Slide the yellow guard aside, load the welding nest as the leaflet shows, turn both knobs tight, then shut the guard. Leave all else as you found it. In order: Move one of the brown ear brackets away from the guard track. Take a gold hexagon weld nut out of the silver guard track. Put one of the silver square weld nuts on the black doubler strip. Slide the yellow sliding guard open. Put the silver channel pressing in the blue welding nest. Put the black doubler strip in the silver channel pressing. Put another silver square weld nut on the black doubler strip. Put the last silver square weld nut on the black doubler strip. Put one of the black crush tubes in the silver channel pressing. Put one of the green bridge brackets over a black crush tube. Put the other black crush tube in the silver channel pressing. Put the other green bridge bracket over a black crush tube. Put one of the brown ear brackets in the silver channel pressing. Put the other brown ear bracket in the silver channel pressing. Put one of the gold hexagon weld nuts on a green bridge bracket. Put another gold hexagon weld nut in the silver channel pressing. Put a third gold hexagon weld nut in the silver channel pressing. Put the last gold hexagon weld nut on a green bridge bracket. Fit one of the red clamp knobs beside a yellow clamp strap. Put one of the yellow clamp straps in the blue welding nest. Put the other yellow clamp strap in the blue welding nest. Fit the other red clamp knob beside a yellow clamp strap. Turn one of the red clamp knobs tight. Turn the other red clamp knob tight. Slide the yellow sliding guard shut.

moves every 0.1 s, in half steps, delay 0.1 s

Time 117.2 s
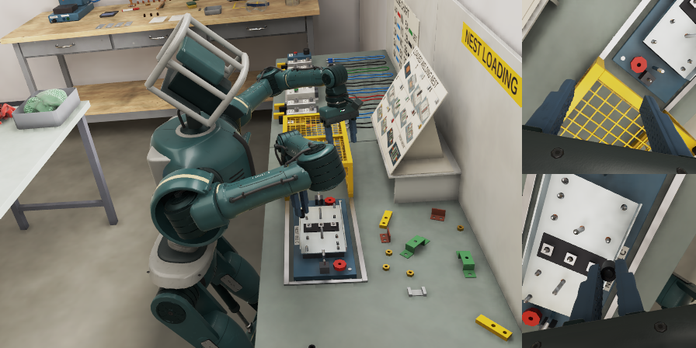C532 R508720541508599488416500446015e517644475 L544699595507598483408500461070e493666658

R549504565
R545510563
R541516557
R529524539
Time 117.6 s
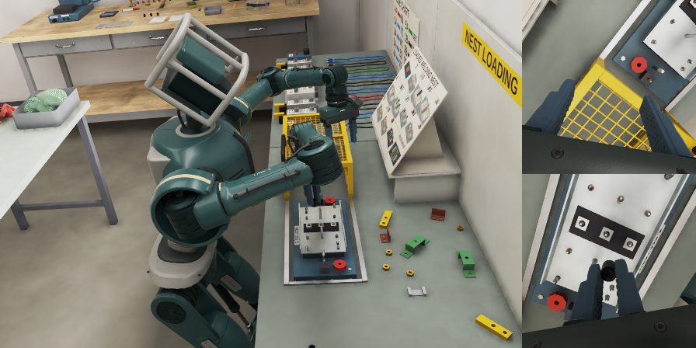C532 R518721554508599488416500446015e518647486 L544699595507598483408500461070e493666658

R518528520
R508520508
hold
hold
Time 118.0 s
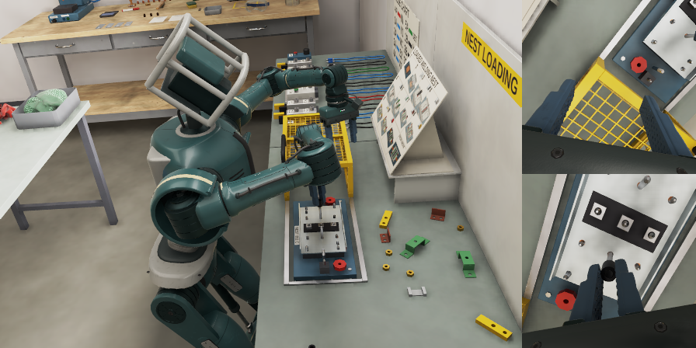C532 R521726558508599488416500446015e518651492 L544699595507598483408500461070e493666658

hold
R500502498
R500506498
R502508500
R502510500
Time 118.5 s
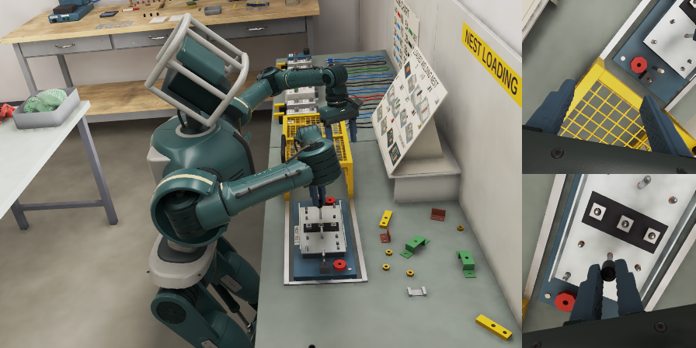C532 R521726558508599488416501446015e518652492 L544699595507598483408500461070e493666658

R500514500
R500516500
R500518502
R500518502
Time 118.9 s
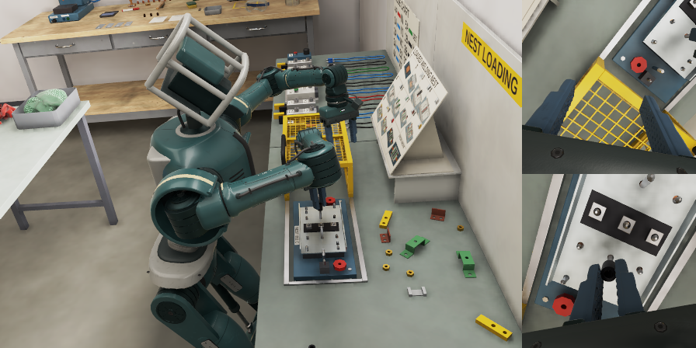C532 R521729558508599488416501446015e518653492 L544699595507598483408500461070e493666658

R500516500
R500516500
R500518500
R500518500
